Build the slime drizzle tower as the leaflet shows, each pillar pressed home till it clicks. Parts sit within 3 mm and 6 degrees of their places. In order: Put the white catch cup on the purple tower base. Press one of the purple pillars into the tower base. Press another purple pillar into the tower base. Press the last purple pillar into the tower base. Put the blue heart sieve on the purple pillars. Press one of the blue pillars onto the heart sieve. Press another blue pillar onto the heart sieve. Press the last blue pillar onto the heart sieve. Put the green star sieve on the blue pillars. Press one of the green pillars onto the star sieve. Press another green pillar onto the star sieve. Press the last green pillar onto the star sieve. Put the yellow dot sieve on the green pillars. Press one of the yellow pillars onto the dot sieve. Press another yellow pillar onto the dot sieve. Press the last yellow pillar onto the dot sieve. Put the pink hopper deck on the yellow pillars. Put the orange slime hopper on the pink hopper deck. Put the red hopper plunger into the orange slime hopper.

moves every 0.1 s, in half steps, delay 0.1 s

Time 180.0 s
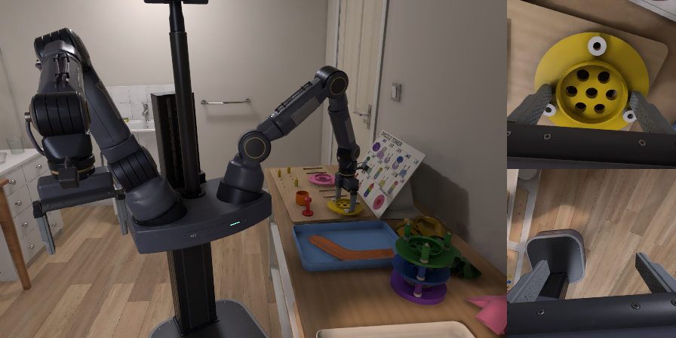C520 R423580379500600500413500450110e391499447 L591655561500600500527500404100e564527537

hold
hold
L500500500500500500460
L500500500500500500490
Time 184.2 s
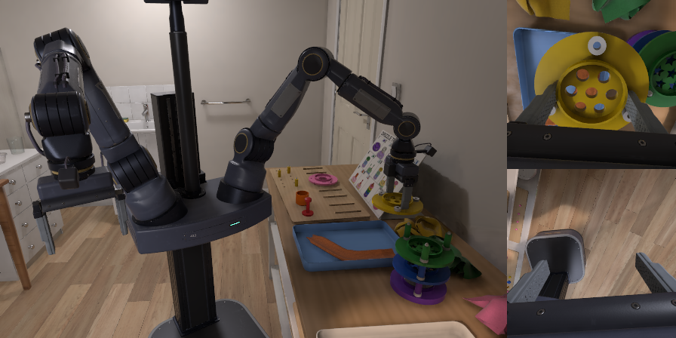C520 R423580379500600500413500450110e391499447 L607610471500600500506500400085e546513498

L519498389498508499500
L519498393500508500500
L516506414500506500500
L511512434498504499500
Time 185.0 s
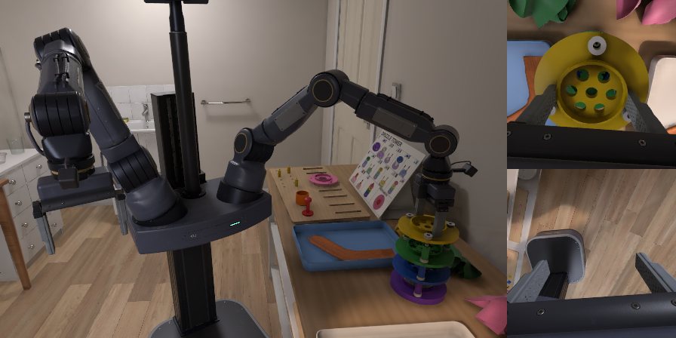C520 R423580379500600500413500450110e391499448 L612612441500600500499500400085e551525483

hold
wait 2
L501496503
hold
hold
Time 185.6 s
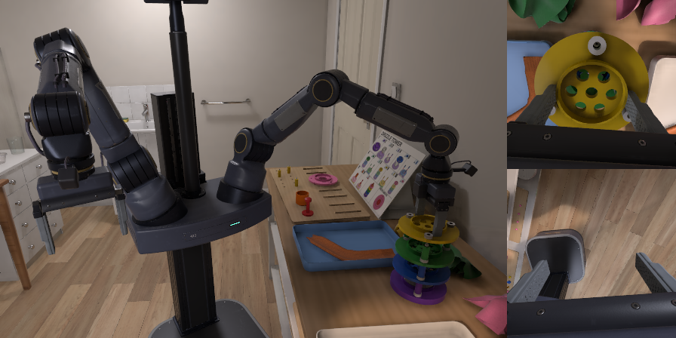C520 R423580379500600500413500450110e391499448 L612612441500600500499500400085e551526483

hold
L496504503
L496510503
L497512501
L497512501
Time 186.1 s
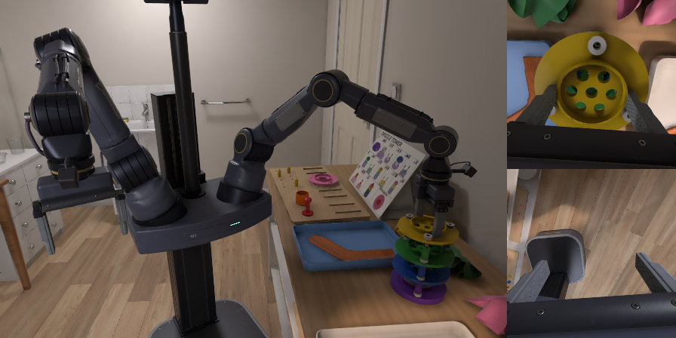C520 R423580379500600500413500450110e391499448 L612614441500600500499500400085e552526483

hold
L497500501500502500500
hold
L499498502
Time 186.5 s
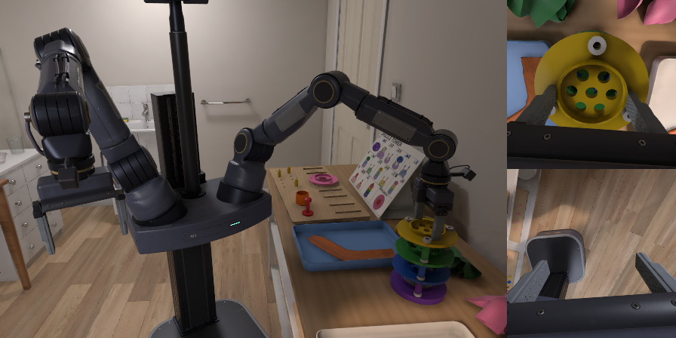C520 R423580379500600500413500450110e391499448 L612615441500600500499500400085e552526482

hold
L499502502
L499504502500500500514
L499504502500500500513
hold
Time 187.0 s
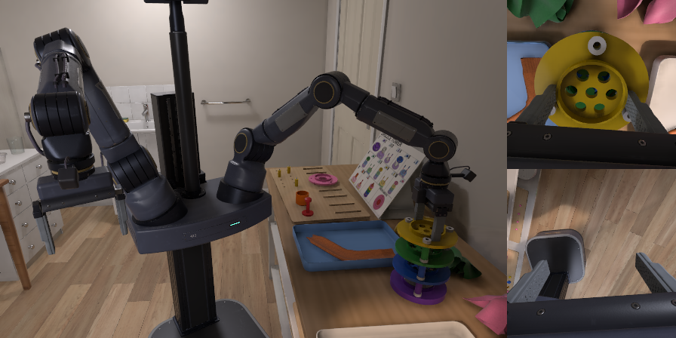C520 R423580379500600500413500450110e391499448 L612616441500600500499500400085e552527482

hold
hold
hold
L498494504
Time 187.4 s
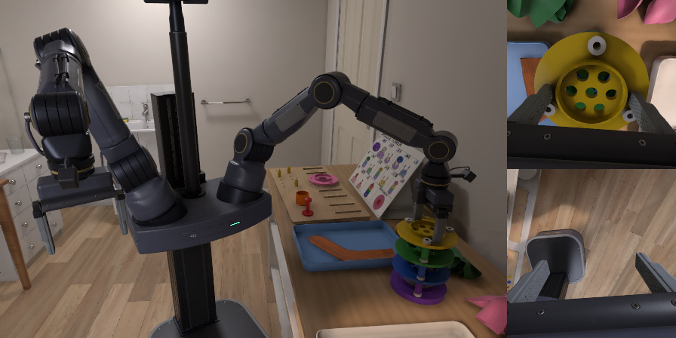C520 R423580379500600500413500450110e391499448 L612616441500600500499500400098e552527482

L497468510
L493442519500498500496
L480440550
L465462583500498500496
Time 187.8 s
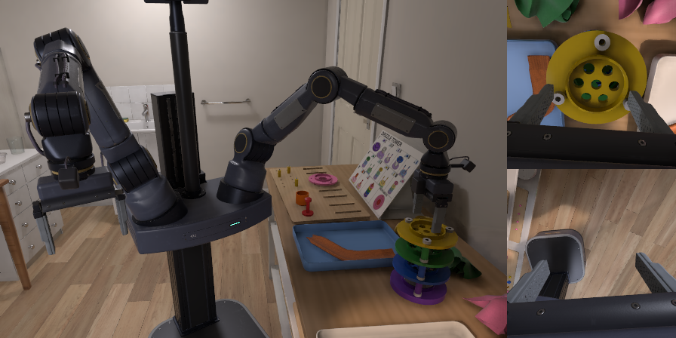C520 R423580379500600500413500450110e391499448 L610608446500600500500500400094e549521487

L461480606
L461492610500498500496
L463502607
L465508606502498501496
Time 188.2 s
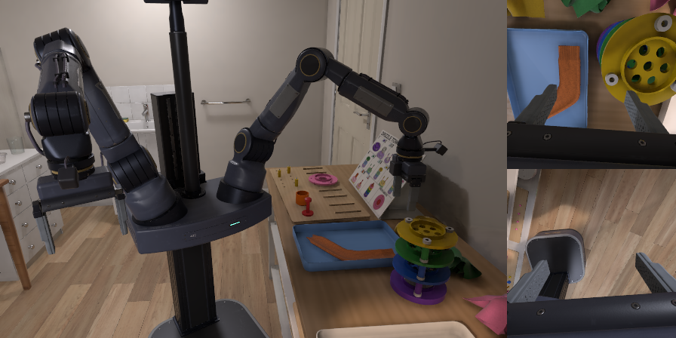C520 R423580379500600500413500450110e391499447 L602605468500600499501499400086e542508502

L464512609
L461514610500498500496
L460518607500498500500
L461520606500498500496
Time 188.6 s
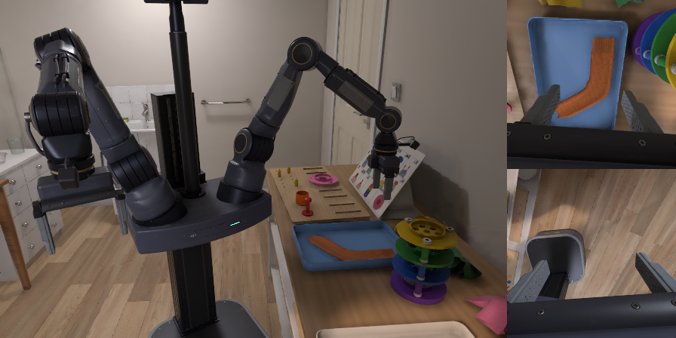C520 R423580379500600500413500450110e391499447 L595609490500600500502500400078e537503516

L461522610502498501500
L460524612502498501496
L461524610500498500500
L461522606500498500496
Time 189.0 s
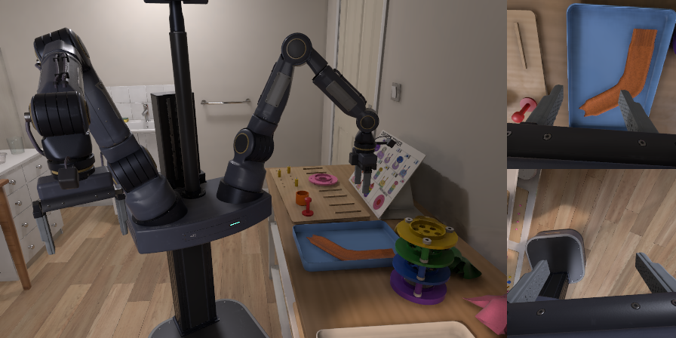C520 R423580379500600500413500450110e391499447 L587614513500600500503500400070e533500526

L459522609
L459524609502498501496
L463522607
L465520607500498500496
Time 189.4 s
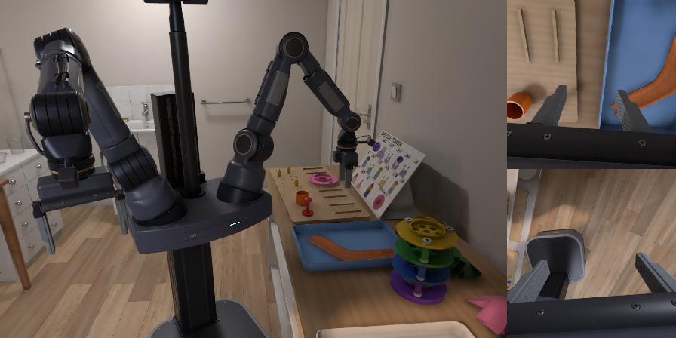C520 R423580379500600500413500450110e391499447 L579619536500600500504500400062e530499532

L465520606500498500500
L462520608500498500496
L462522608
L464526609502498501496
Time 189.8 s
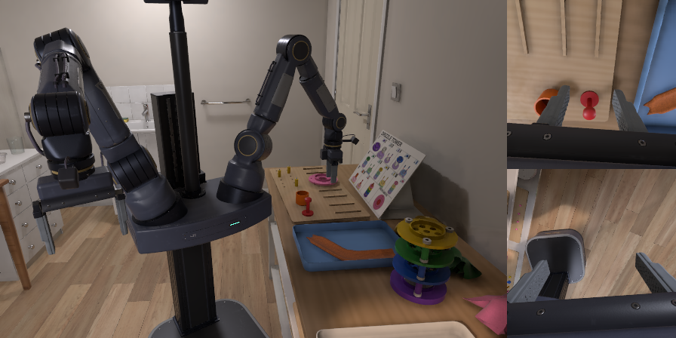C520 R423580379500600500413500450110e391499447 L571624558500600499506499400054e534501533

L463528607502498501500
L458526607501498498497
L457524608
L460522607500498500496
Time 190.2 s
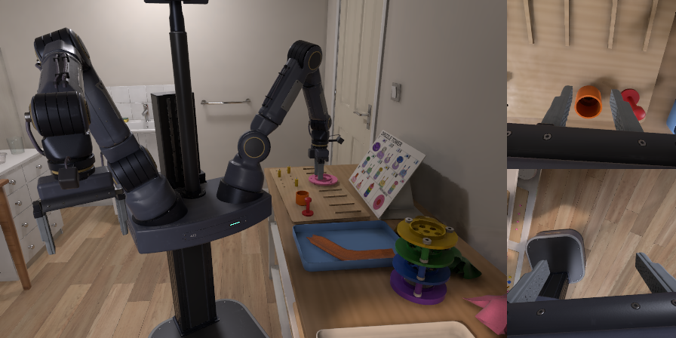C520 R423580379500600500413500450110e391499447 L563629581501600500508500400047e544508539

L460522607
L461520606502498501496
L464522605
L465524606501498498496
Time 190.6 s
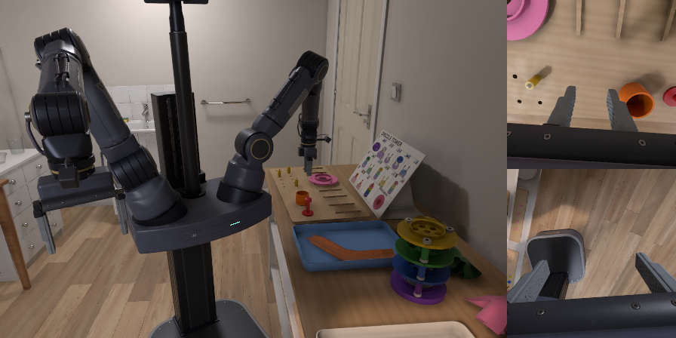C520 R423580379500600500413500450110e391499447 L556634603500600500509500400039e551518551

L465526601
L465528597
L474536570
L485540539
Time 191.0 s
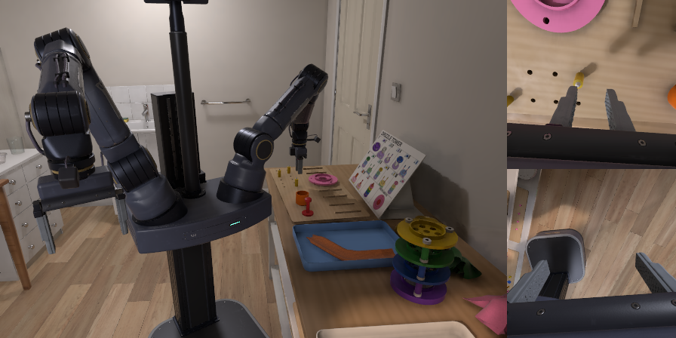C520 R423580380500600500413500450110e391499447 L549641622501600499510499400035e553529565

L492528516502498501500
L498508504502498501503
hold
hold
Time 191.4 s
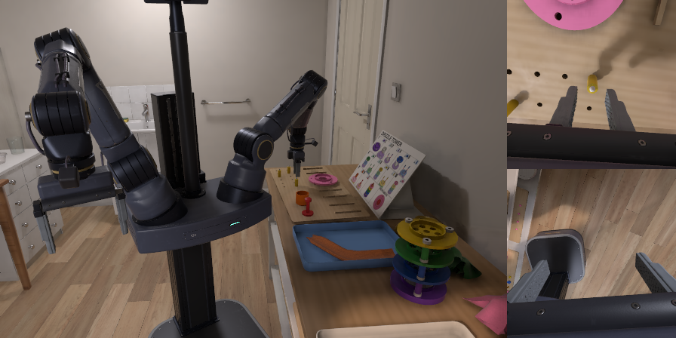C520 R423580379500600500413500450110e391499447 L549644625500600500511500401035e554533568

hold
L498500499500500500496
hold
hold
L500498500500500500506
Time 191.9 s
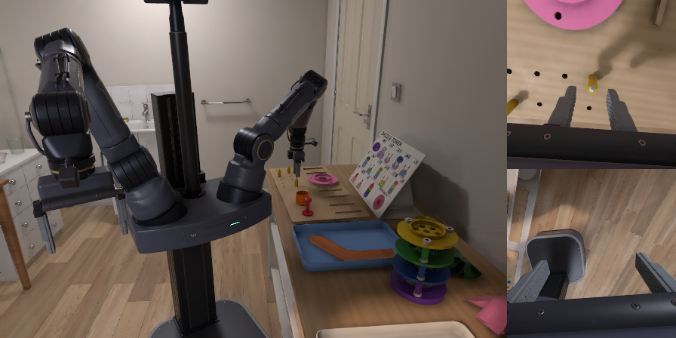C520 R423580380500600500413500450110e391499447 L548644625500600500511500401037e554533568

L500502500
L498520499
L499542497e512528512
L499550497e513534515
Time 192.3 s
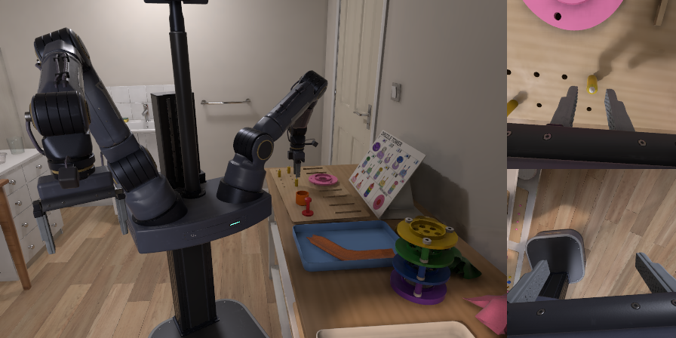C520 R423580379500600500413500450110e391499447 L548647624500600500510500401034e555535569

L500544500e508530515
L499522502e502516510
Le501506503
L498500499
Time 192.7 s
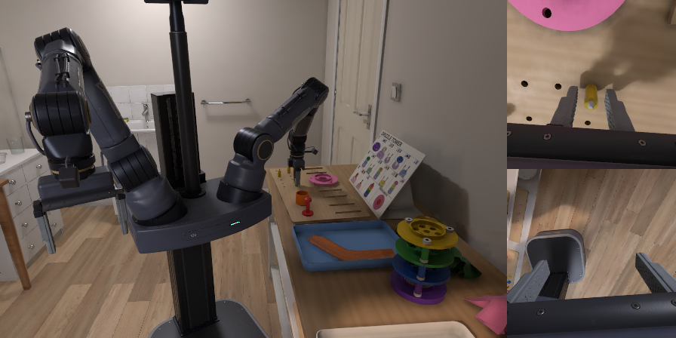C520 R423580380500600500413500450110e391499447 L549655624500600500511500401034e556539571

L498500499500500500466
hold
hold
hold
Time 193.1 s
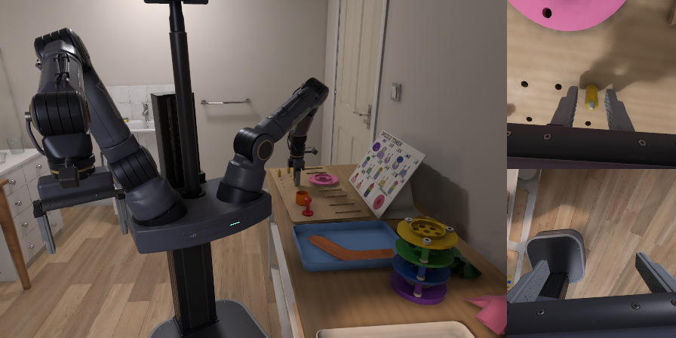C520 R423580380500600500413500450110e391499447 L549655624500600500511500401024e556540571

hold
hold
L498494499
L498466499
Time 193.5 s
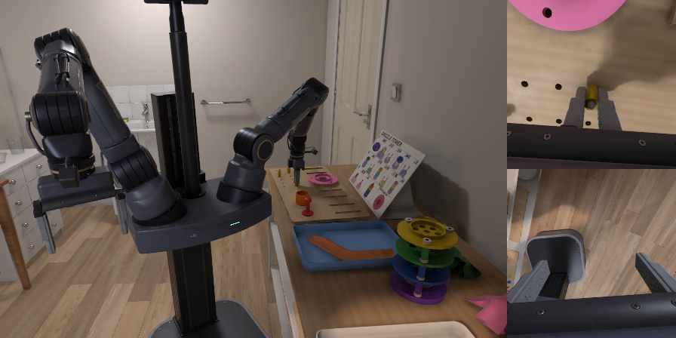C520 R423580380500600500413500450110e391499447 L549655624500600500511500401014e556539571

L501436494
L509422469
L516426441
L522442415
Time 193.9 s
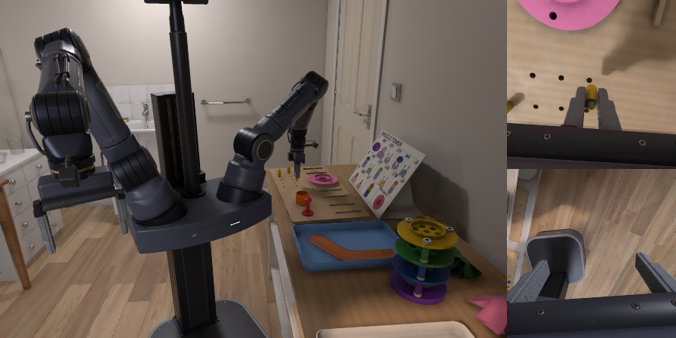C520 R423580380500600500413500450110e391499447 L550642620500600500511500401014e554528562

L527460400
L531470393
L531470393
L530470394
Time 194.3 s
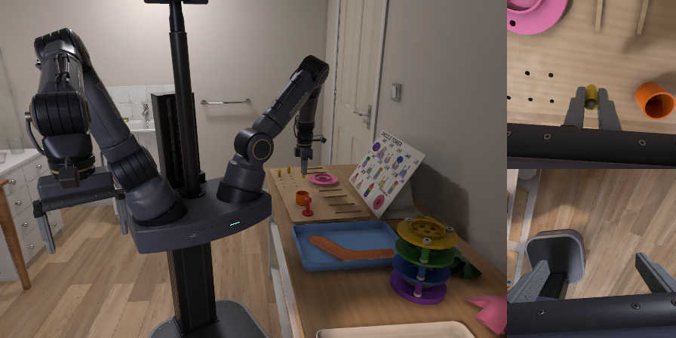C520 R423580379500600500413500450110e391499447 L556634599500600501511501401014e549514547

L529470396
L530470394
L533472393
L534474392
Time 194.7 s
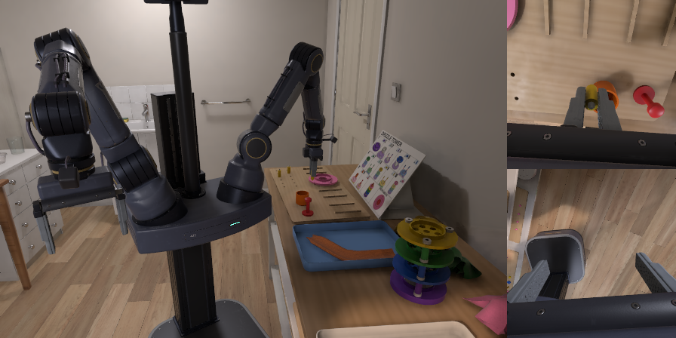C520 R423580379500600500413500450110e391499447 L562628577500600501510501401014e539504536

L533474393
L531472393498500499500
L528470393
L526470393
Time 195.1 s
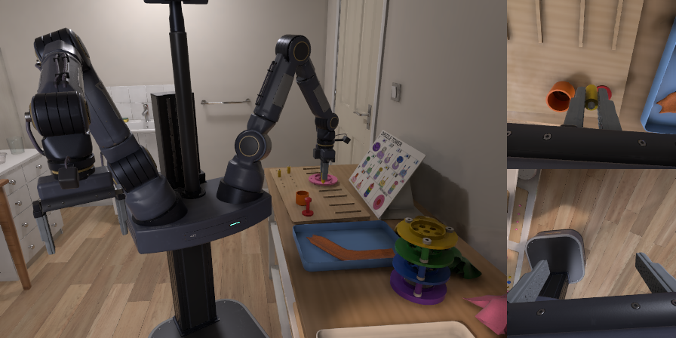C520 R423580379500600500413500450110e391499447 L569622554500600500510500401014e528499535

L531470393
L532468395
L530466399
L530468394
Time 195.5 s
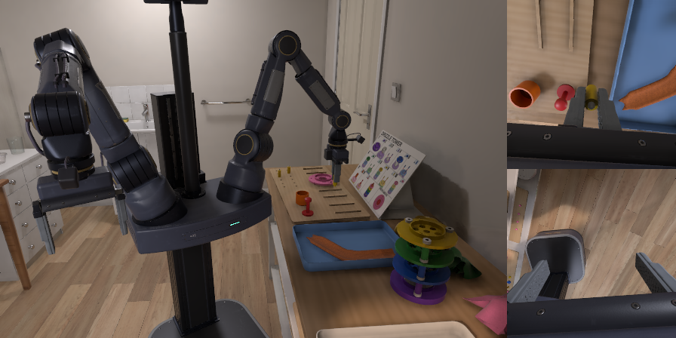C520 R423580379500600500413500450110e391499447 L576616532500600500510500401014e524498536

L531470393
L532472391
L529474396
L527472395
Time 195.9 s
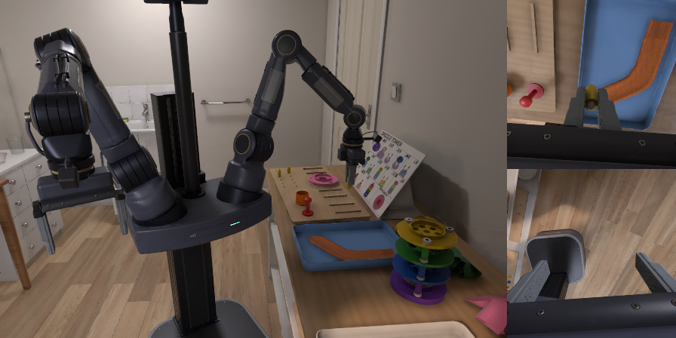C520 R423580379500600500413500450110e391499447 L582609509500600500510500401014e529499531

L526470394
L526472397
L527470395
L530470394e524514434
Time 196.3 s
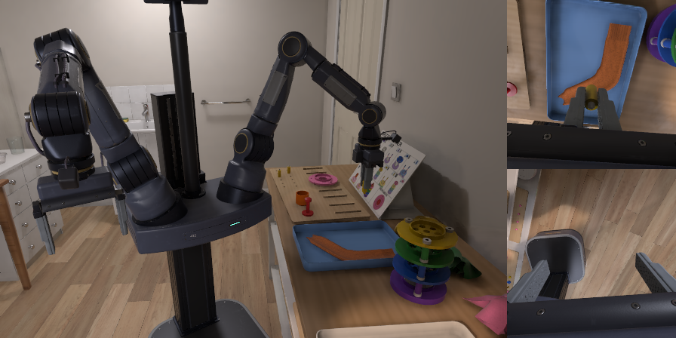C520 R423580379500600500413500450110e391499447 L588604487500600500510500401014e534501520

L530470394
L530472394
L529476396
L530480394
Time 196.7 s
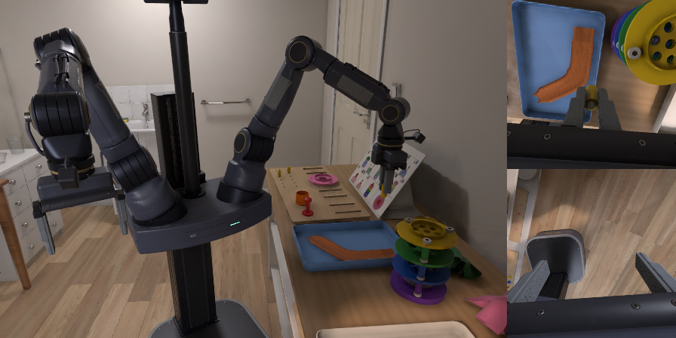C520 R423580379500600500413500450110e391499447 L594598467500600500510500401014e538504509

L531488393
L533494389
L535500390
L531516406
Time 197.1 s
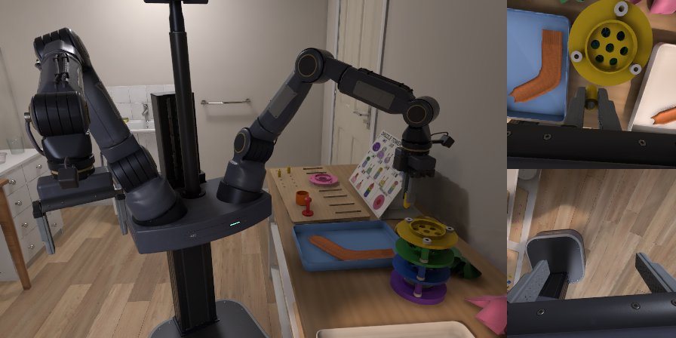C520 R423580379500600500413500450110e391499448 L600596444500600500510500401014e544513493

L523532431
L512544461
L505548485
L500532500
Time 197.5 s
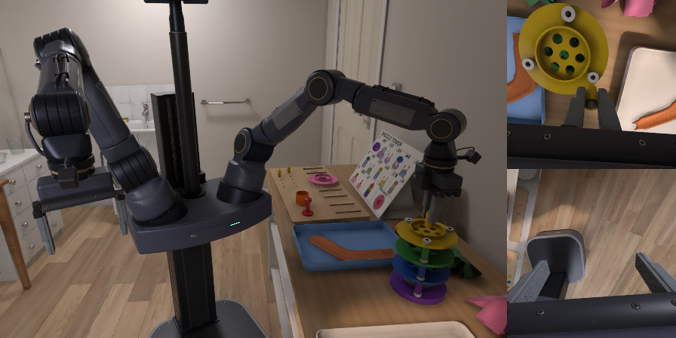C520 R423580379500600500413500450110e391499448 L605603428500600500510500401014e550527479

hold
hold
hold
L502506501
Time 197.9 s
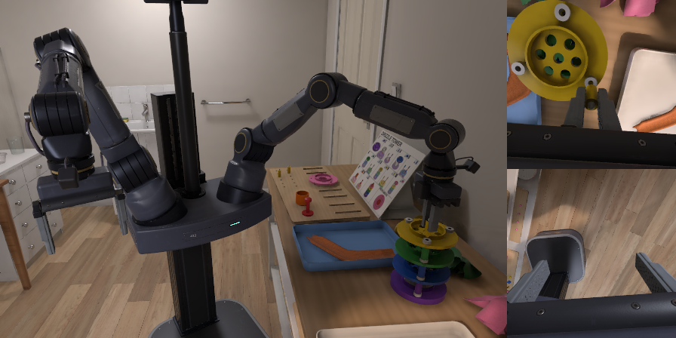C520 R423580379500600500413500450110e391499448 L605606428500600500510500401014e550527479

L505512503
L504516504
L502516505
L498516504
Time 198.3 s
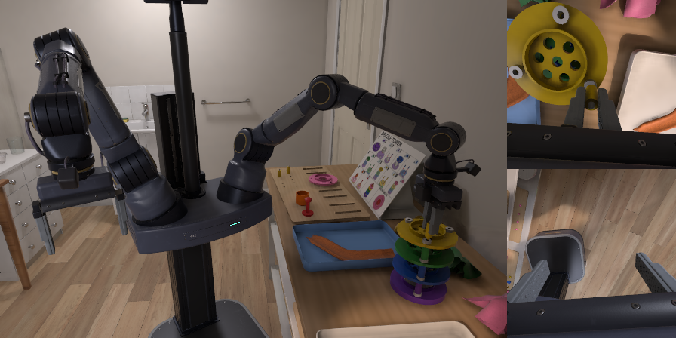C520 R423580379500600500413500450110e391499448 L606609428500600500510500401014e551528479

L498518504
hold
L498518504
hold
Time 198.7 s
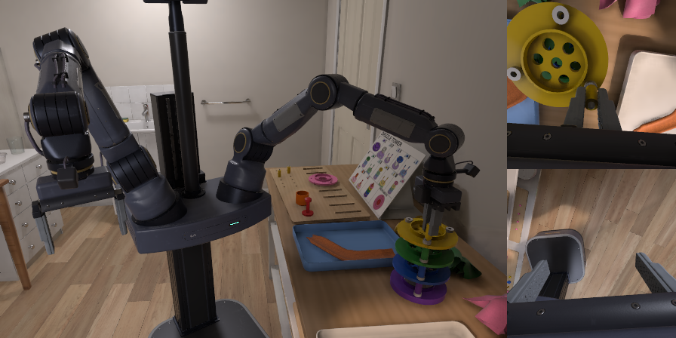C520 R422580379500600500413500450110e391499447 L606609428501600499510499401014e551528479

hold
L497506505
L497496505
L498500504
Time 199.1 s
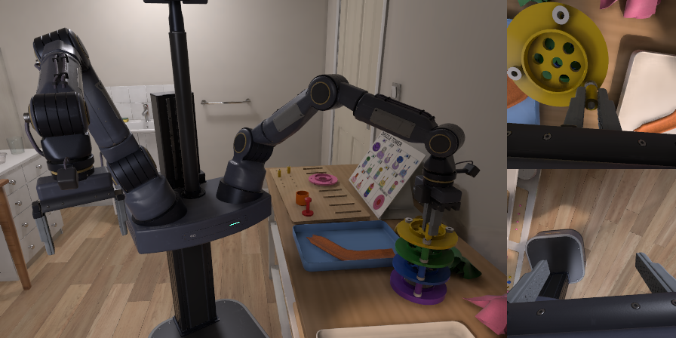C520 R423580379500600500413500450110e391499447 L606609428500600500510500401014e550528479

L498506504
L498514504
L498520504
hold
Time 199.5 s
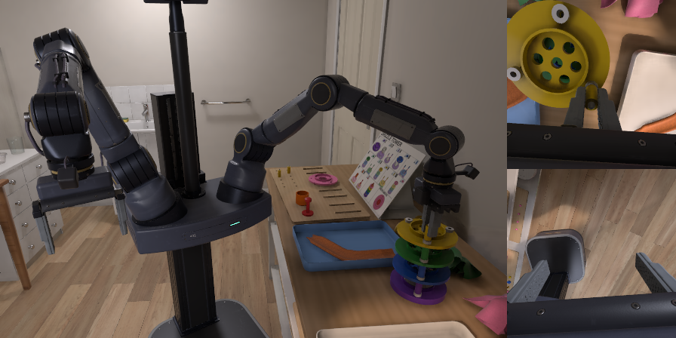C520 R422580379500600500413500450110e391499448 L606610428500600500510500401014e551528479

hold
L498508504500500500514
hold
hold
hold
